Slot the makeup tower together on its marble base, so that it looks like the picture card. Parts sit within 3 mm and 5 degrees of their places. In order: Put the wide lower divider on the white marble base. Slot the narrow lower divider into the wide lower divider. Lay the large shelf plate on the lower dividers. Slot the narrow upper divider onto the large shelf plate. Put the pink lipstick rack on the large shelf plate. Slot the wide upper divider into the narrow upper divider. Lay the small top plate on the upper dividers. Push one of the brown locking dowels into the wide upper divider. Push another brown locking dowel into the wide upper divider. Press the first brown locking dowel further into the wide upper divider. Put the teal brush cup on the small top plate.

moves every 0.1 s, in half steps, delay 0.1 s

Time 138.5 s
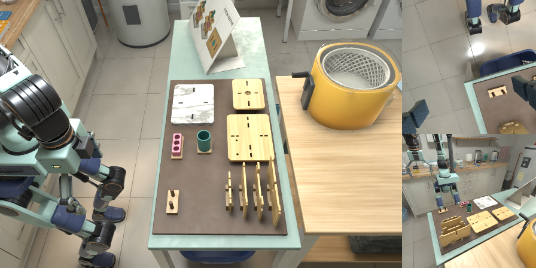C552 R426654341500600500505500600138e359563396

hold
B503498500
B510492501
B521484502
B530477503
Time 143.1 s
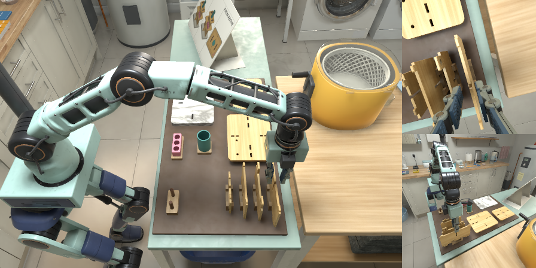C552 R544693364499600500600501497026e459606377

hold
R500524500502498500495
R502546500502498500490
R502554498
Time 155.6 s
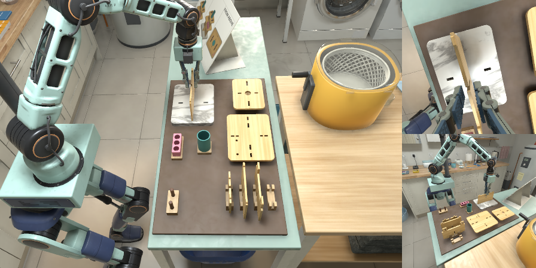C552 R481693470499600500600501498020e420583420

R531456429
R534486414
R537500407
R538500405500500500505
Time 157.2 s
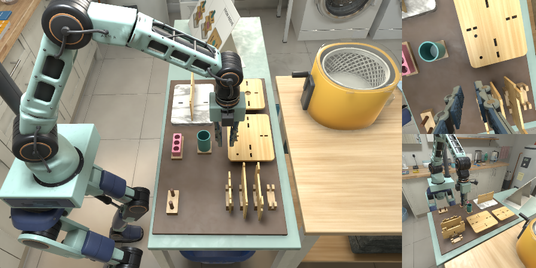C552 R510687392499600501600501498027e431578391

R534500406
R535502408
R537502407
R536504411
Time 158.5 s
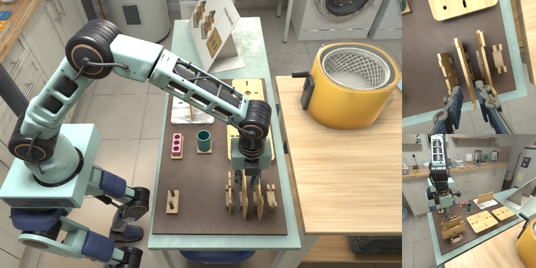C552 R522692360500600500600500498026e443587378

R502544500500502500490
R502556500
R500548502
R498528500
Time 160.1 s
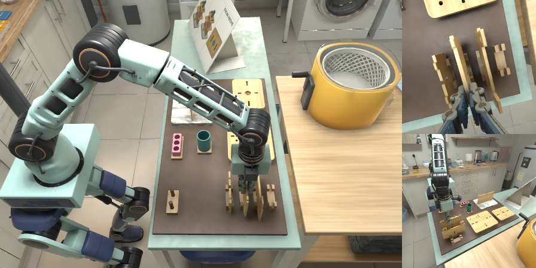C552 R522694360500600500600500498005e443586379

R479434557500476502500
R473456579500468500500
R471474589500466500500
R473478593500464502500
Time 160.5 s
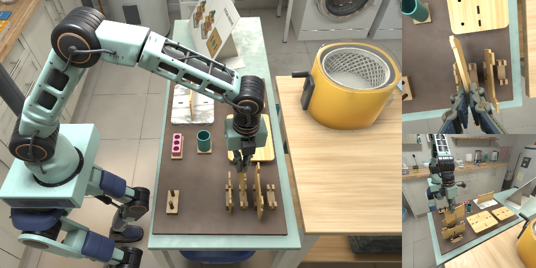C552 R518682371500600500599500514005e436581382

R471480591500464502500
R469478590500466502500
R467478590502464500500
R467480590502464500500
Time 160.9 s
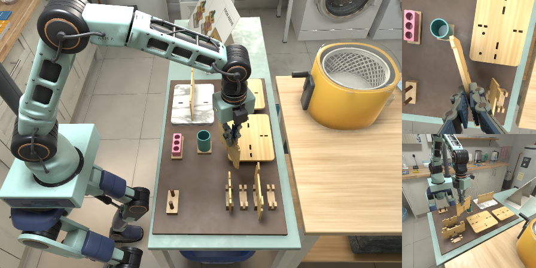C552 R511677394500600500590500543005e428576388

R468478588500464502500
R466478586500464502500
R468478586500466500500
R470478585500466500500
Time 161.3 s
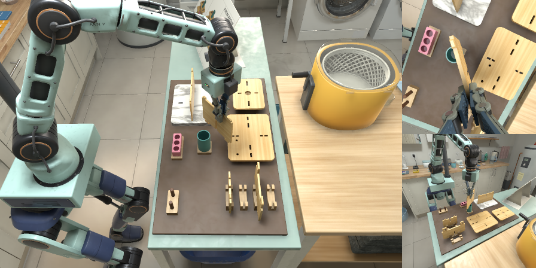C552 R504672413500600500575500566005e423574392

R473478589502464502500
R473478589502464502500
R470480587500464500500
R469482590500464500500
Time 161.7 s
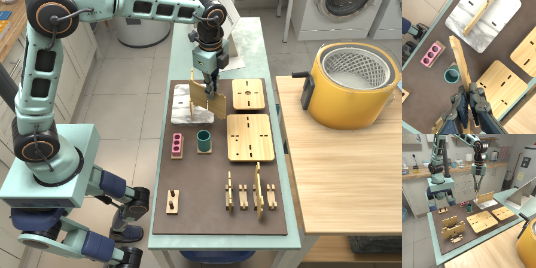C552 R499668430499600500557500582005e422574395

R471482589500466500500
R470482587500466502500
R470480587502464502500
R468482588502464500500
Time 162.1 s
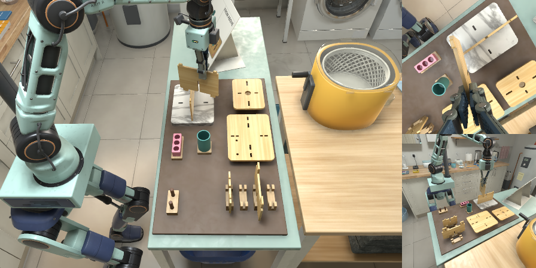C552 R491663453499600499530501596005e422576403

R468494586502466500500
R473512581500468500500
R484544554500478500500
R495566525502490500500
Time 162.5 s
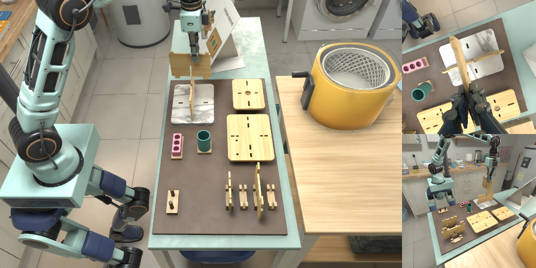C552 R485663469499600499507501600005e423579409

R499562506
R500544500
R500522498
R500506498500500500500
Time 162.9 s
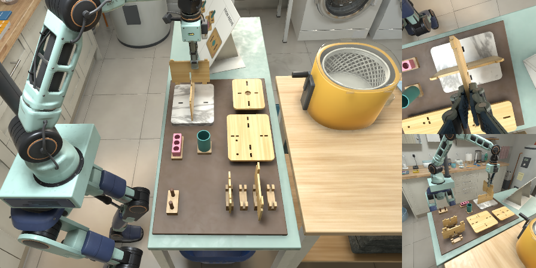C552 R485675472499600500503500600005e425582412

hold
hold
R500500500
R502504500
R502510500
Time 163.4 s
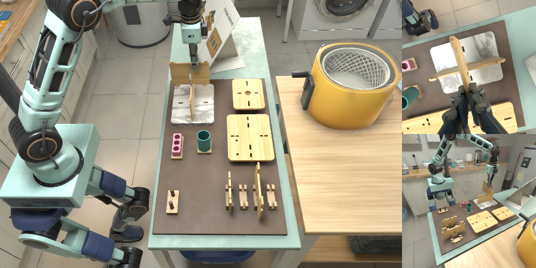C552 R484676472499600500503500600005e425582412

R500512498
R500510498
R500508500
R500506500
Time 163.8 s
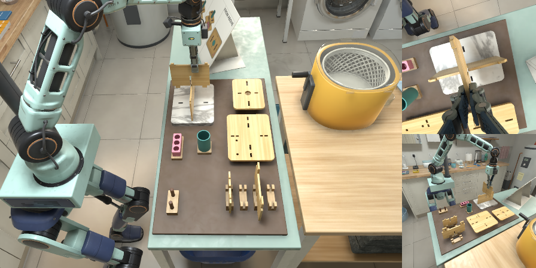C552 R485679472499600500503500600005e426582412

hold
R500500500
hold
R500502500
R500522500
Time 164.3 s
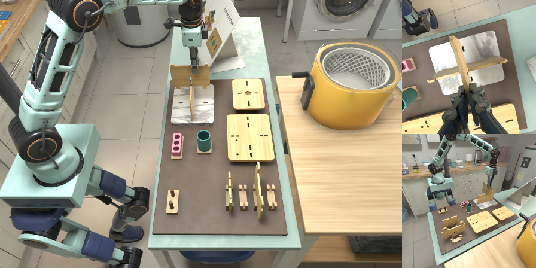C552 R485679472499600500503500600005e426582412

R500546498
R502560500
R502562500502498500500
R500560500
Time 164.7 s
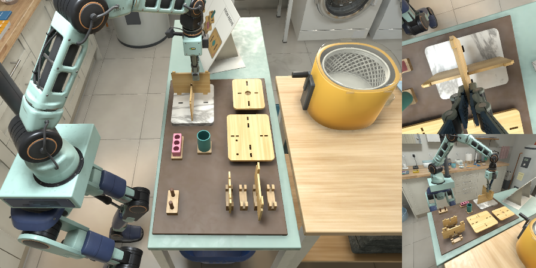C552 R485690472499600500502500600005e428584413

R498556500
R498542500
R498528500
R498520500
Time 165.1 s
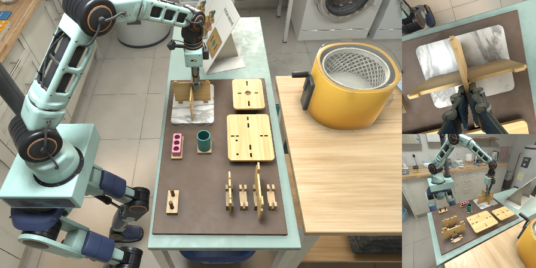C552 R485701472500600501502499600005e431588416

R498518500
R500510500
R500504500
hold
hold
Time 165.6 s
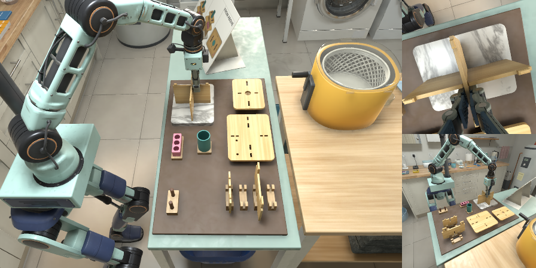C552 R485703472500600501502499600005e432589416

R500500500
hold
hold
hold
R500500500500500500516
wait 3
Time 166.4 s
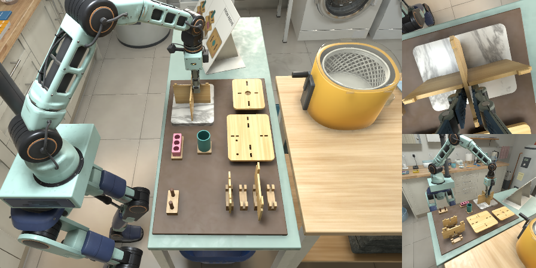C552 R485703472500600501502499600022e432589416

hold
hold
R500470500
R504438499500502498500
R519418492507506493500
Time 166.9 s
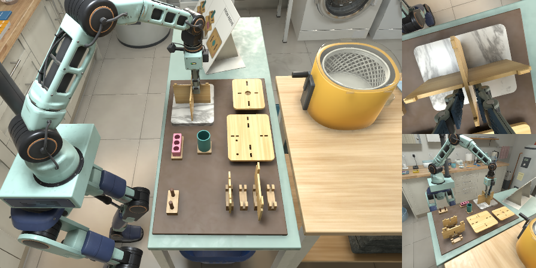C552 R485701472500600500502500600022e431588416

R533418483514512487500
R546428473517516480500
R551442470518518478500
R553450469520520476500
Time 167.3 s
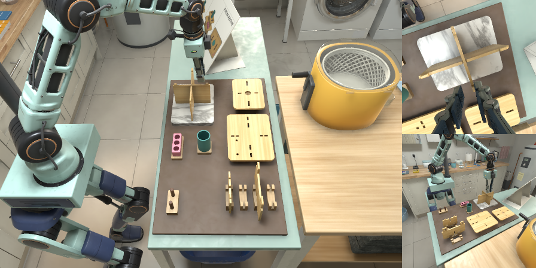C552 R491684469510599509509490599022e424579408

R553452467522520475500
R551450468522518475500
R553450467522518475500
R553454469522520475500
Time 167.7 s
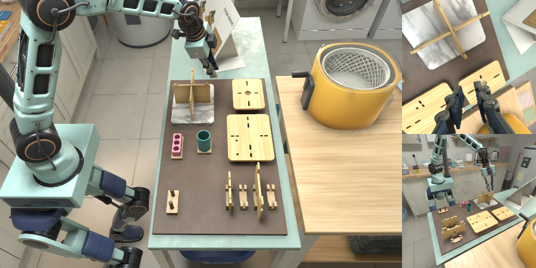C552 R504672461532592522521470593022e415571397

R553454469522520475500
R549456470522518477500
R548458466522518477500
R548462464522518475500
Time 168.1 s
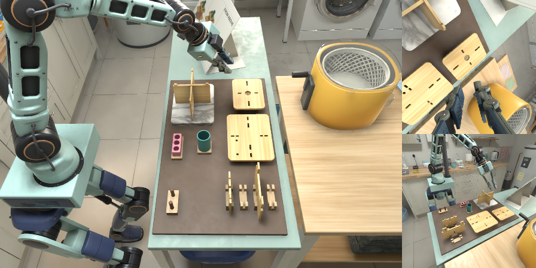C552 R515662454551580531527451583022e410568391

R546466462524518475500
R541472461524518477500
R537478460524518477500
R532486457524518477500
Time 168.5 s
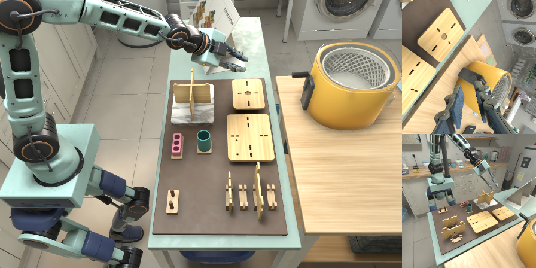C552 R524655447567566535527435571022e408567388

R528494454524518477500
R519508451524516479500
R510522449527516480500
R499544443529516484500
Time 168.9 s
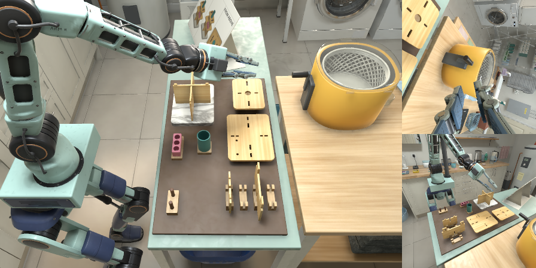C552 R530655435583544535522417551022e412567381

R486562442528516486500
R475574444524516489500
R467582447521514494500
R464588454518512498500
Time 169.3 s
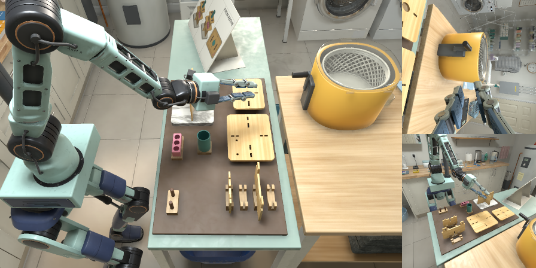C552 R527666424589531533519408533022e422571379

R463592458516512499500
R460594463515510501500
R459590465515510503500
R454590464513510504500
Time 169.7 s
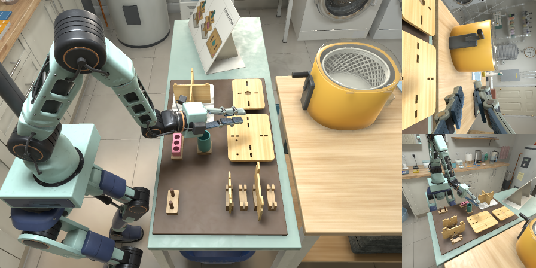C552 R517688414592526528522404518022e444587376

R453590468511510502500e581592496
R457592470511508502500e575600497
R464590474509506502500e566604495
R478578482507504503500
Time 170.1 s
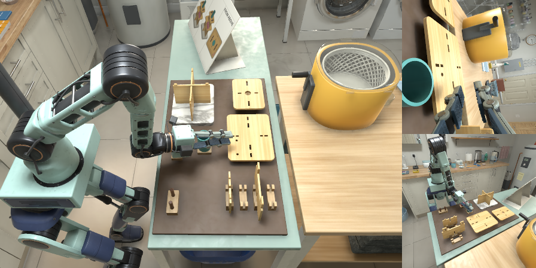C552 R507708407593526524525403508022e460609374

R490562492
R497536496
hold
R500500500
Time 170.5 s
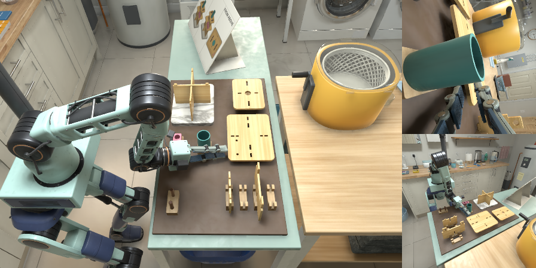C552 R505719405594526524525403506022e465619374

hold
R502502502
R519504504
R536510507
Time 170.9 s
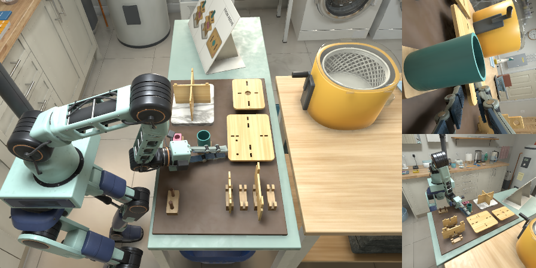C552 R505719405594526524525403506022e465619374

R543512510
R539512511498502500500
R524506508
hold
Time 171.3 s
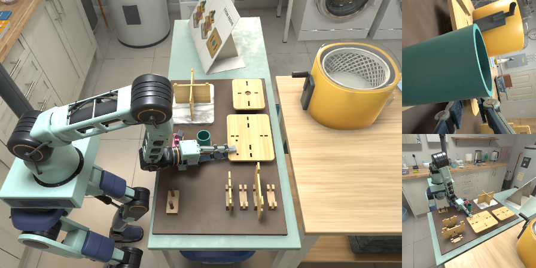C552 R514722407594526523525403506022e465619374

hold
R500500498500500500478
hold
R500500500
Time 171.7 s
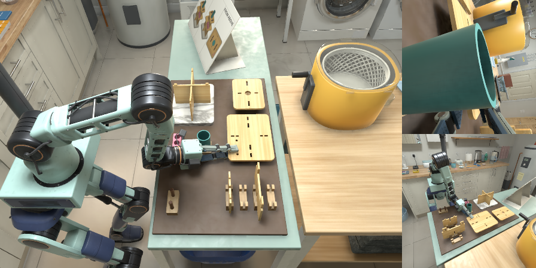C552 R515722407594526523525403507022e465619375

hold
hold
R498508500499498504500
hold
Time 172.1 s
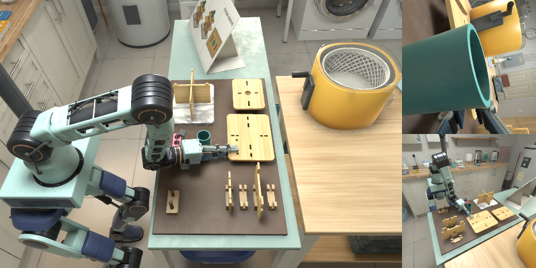C552 R515720407595524523523403505013e466620375

hold
hold
R496486499496500503500
R496462499500500498500
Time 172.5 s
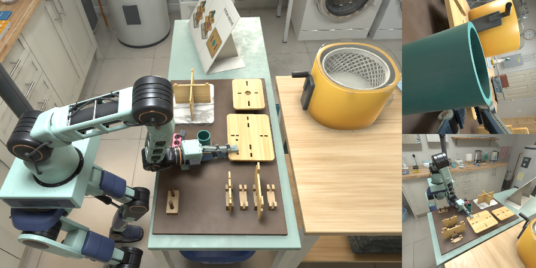C552 R515720407595522523522402504012e466620374

R496460499502498487500
R498466498504498479500
R502462500507500472500e514532507
R500450500509500472500e510524508
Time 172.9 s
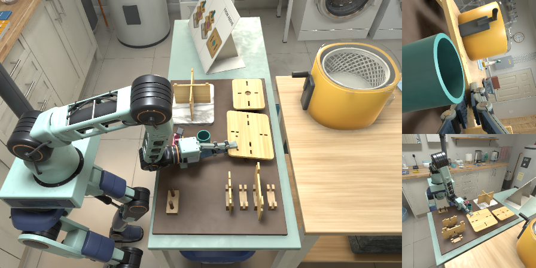C552 R514712407597510524510401502008e466622374

R497428505506500480500e492476502
R495410507e471432500
R482414532501500496500e468426512
R469436559e475452529
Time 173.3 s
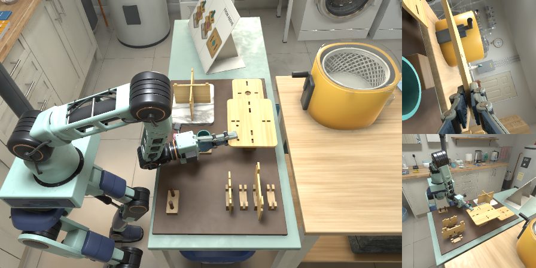C552 R513695408597499524499400499008e462610375

R456464578e490488545
R449484583e503512555
R444494587
R441496585
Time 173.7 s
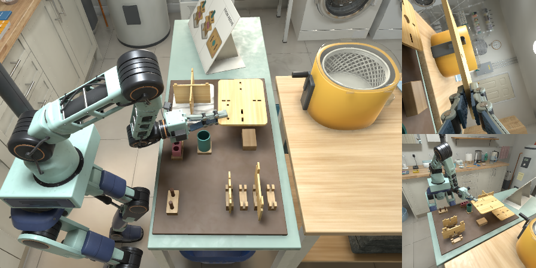C552 R505689423597499523499400499008e460609383

R440494577502498498500e495518578
R440494569e462492620
R435494564e429472646
R425490564e412472642
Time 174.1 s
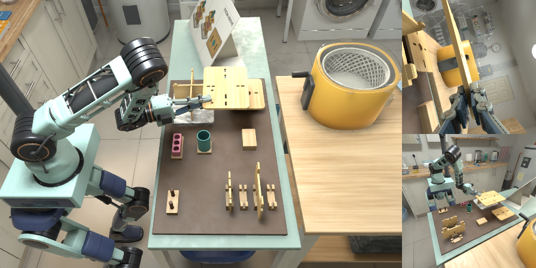C552 R490688442597498524498400498008e453610411

R417490557e407478620
R413490546e408484602
R413500535502500500500e406494594
R419514522e411510587
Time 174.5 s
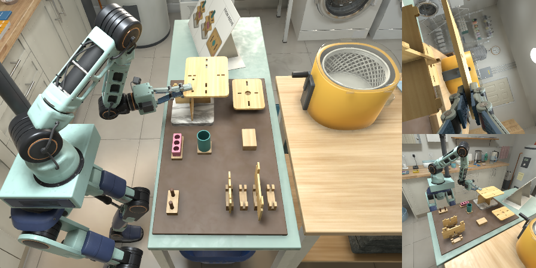C552 R474686452597498524498400498008e438606430

R443532511e425528576
R473548505e443542562
R494542501e463536542
hold
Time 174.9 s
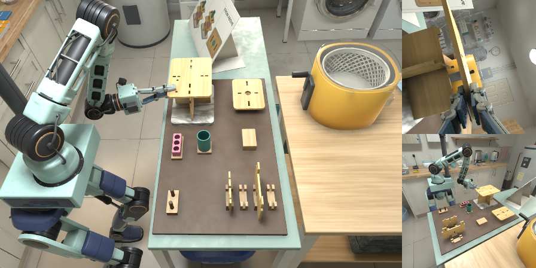C552 R461693456597497524498400498008e422612446

R502502500
hold
hold
R500504500
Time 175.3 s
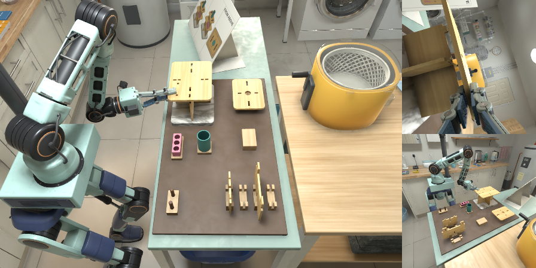C552 R462695456597498524498400498008e420614448

R500512498500500498500e488512513
R500514498498500498500e486510513
R500506500e493504507
hold
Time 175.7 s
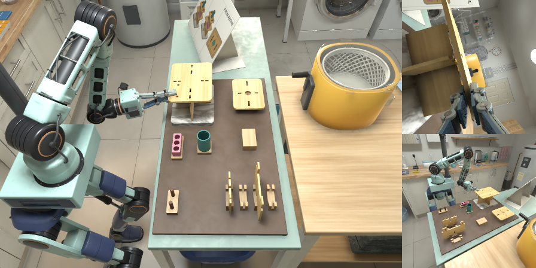C552 R462697456597498524498400499008e418615450

hold
hold
R500506498e493504505
R500512498502498500500e486510511
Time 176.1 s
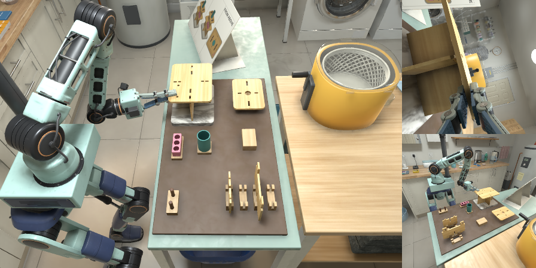C552 R462697456597498524498400499008e418616450

R498512500e485510515
R498512500e484508513
R500508500500502500500e491504508
hold
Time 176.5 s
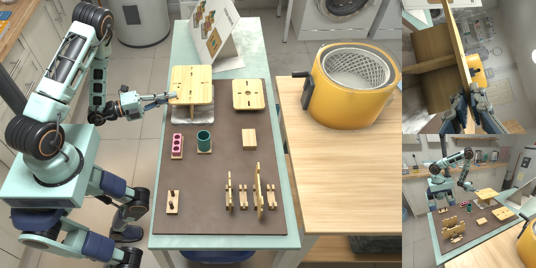C552 R462700455597497525498400499008e415618453

hold
hold
R500500500500500500500
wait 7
R500500500500500500514
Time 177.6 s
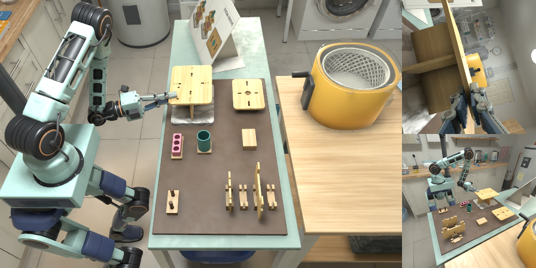C552 R462700456597498524498400499008e415618453

hold
hold
hold
hold
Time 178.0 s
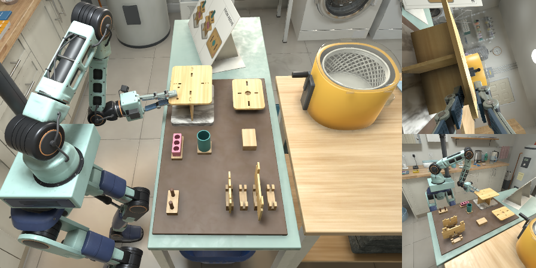C552 R462700456597498524498400499022e415618453

hold
R505502473500512502500e483496505
R511504443500524502500e465494511
R516498426502530502500e455484509
R523492420505534505500e471470496
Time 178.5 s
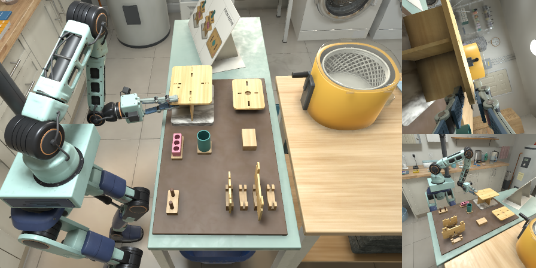C552 R464700445599499511499400499022e409616455

R539484431513532514500e508440468
R555478450520526520500
R562472463525518524500
R563470469525514526500
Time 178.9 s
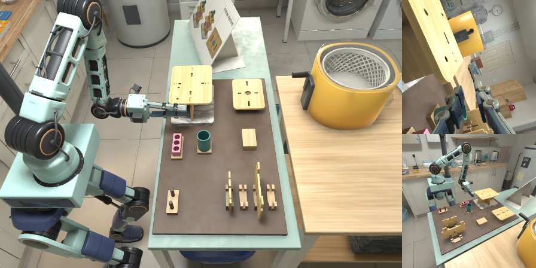C552 R475696434599512493511402484022e413600443

R568468470527512525500
R573468467529512523500
R577466465527508523500
R581464464527506523500
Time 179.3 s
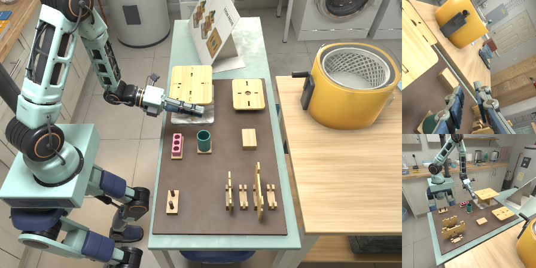C552 R490689427594531489525411463022e416581420

R583464455527504525500
R586468450525500526500
R580474441520494527500
R577478436514488530500
